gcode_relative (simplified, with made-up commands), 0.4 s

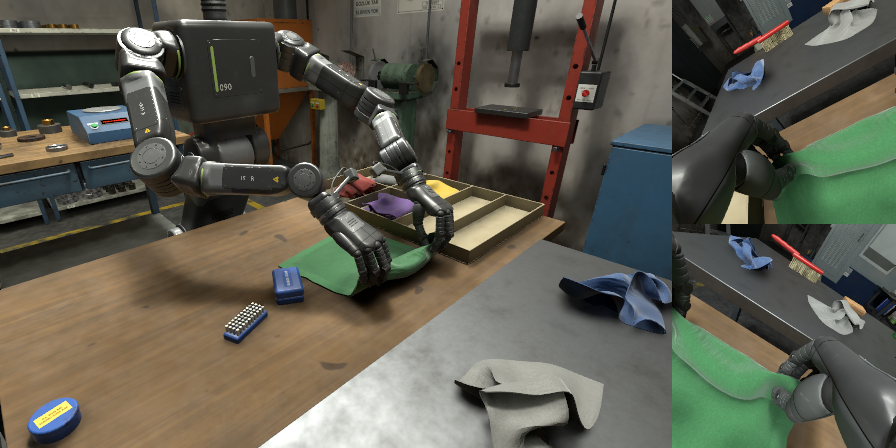R 634 -93 857, 15 17 -97, 99 0 15, 6, tips 18 42 122, 22 63 126, 4 63 127, -12 56 122, -27 56 110. L 649 84 856, 15 -17 -97, -99 0 -15, 4, tips 17 -41 122, 22 -60 126, 4 -59 125, -13 -55 122, -27 -55 110. Base. Camera 1051 -616 1272, -64 64 -42, 71 70 -2

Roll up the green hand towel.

T1 G91 G1 X-9.9 Y0.9 Z9.4 A0.0 B-14.0 C0.0 S0.0
T1 M100 (index) 0.2 -1.9 -0.3
T2 G91 G1 X-12.5 Y0.1 Z10.1 A0.2 B-14.1 C0.1 S0.0
T2 M100 (ring) -0.2 1.7 -0.6
